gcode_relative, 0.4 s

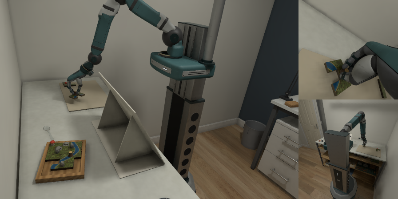R 554 -203 68, 0 0 -100, 91 -41 0, 7, tips 15 34 124, 21 57 125, 4 55 125. Base. Camera 758 982 584, -47 -78 -42, -87 48 10

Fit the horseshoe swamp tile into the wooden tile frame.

G91 G1 X27.1 Y43.7 Z17.6 A0.0 B0.0 C5.3 S0.0
